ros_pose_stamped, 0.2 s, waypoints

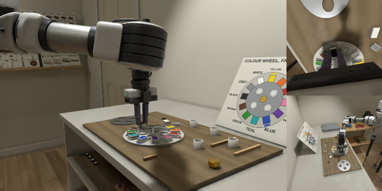R 663 86 49, 0 0 -100, 100 6 0, 18. Base. Camera 285 -664 273, 45 88 -15, 89 -46 -3
pose: {position: {x: 0.6627, y: 0.0860, z: 0.0485}, orientation: {x: -0.685, y: -0.728, z: 0.000, w: 0.000}}
gripper: {position: 0.0180}
base: {forward: 0.0000, left: 0.0000, turn_left: 0.000}

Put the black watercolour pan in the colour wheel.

pose: {position: {x: 0.6619, y: 0.0859, z: 0.0384}, orientation: {x: -0.686, y: -0.728, z: 0.000, w: 0.001}}
gripper: {position: 0.0000}
base: {forward: -0.0002, left: 0.0000, turn_left: 0.000}
